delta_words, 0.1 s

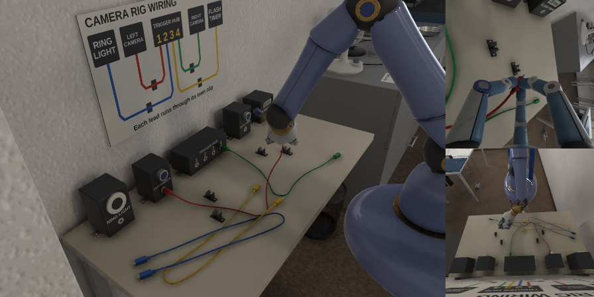R 171 572 947, 17 69 71, 92 -36 13, 6, tips 0 -13 144, 6 3 142, -10 9 145. Base. Camera 1456, -2 54 84, 100 5 0

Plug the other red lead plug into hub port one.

R left 46 up 18 near 1 tipaway 2 ccw 13 close 6t499510495i499499499m510486492 B500500500
